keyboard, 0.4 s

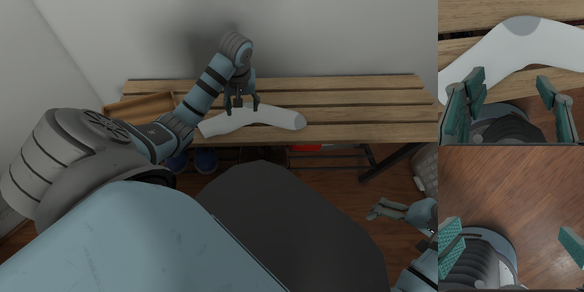R 445 589 90, 0 100 0, 72 0 -69, 120. L 69 536 455, 15 98 11, 99 -14 -9, 70. Camera 1079, -1 86 50, 100 1 0

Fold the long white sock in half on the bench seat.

L> d18 r12 w2 k5 l3
